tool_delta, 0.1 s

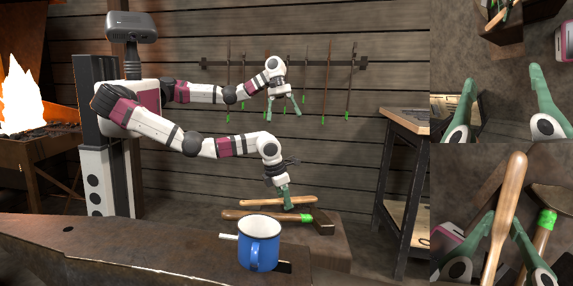R 232 442 843, 33 94 6, 18 0 -98, 24. L 269 200 1087, 14 91 -39, -97 21 14, 100. Camera 1185, 0 27 96, 100 0 0

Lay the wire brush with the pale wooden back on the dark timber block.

R498500505500500500476 L500500500
